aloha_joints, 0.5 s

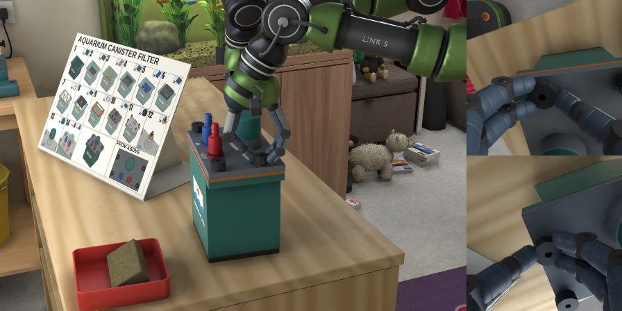R joints -16 31 66 -33 -102 -76, 666 -109 207, 6 12 -99, 4 99 12, 13, tips 0 -14 143, 12 16 145, -12 16 145. L joints -16 21 82 -5 -69 -168, 637 63 206, -13 -3 -99, 99 -10 -13, 14, tips 0 16 143, 12 -16 146, -12 -13 145. Torso joints 845. Base. Camera 736 1124 672, -4 -91 -40, -100 6 -2
[-0.286, 0.360, 1.430, -0.081, -1.205, -2.930, 0.11, 0.000, 0.016, 0.143, 0.012, -0.016, 0.146, -0.012, -0.013, 0.145, -0.277, 0.537, 1.155, -0.581, -1.784, -1.324, 0.10, 0.000, -0.014, 0.143, 0.012, 0.016, 0.145, -0.012, 0.016, 0.145, 0.845, 0.000, 0.000, 0.000]

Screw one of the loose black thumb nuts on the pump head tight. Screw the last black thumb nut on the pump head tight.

[-0.285, 0.356, 1.437, -0.076, -1.207, -2.934, 0.00, 0.000, -0.013, 0.127, 0.012, 0.011, 0.133, -0.012, 0.008, 0.134, -0.276, 0.540, 1.154, -0.579, -1.792, -1.325, 0.00, 0.000, 0.016, 0.124, 0.012, -0.011, 0.132, -0.012, -0.010, 0.132, 0.845, 0.000, 0.000, 0.000]
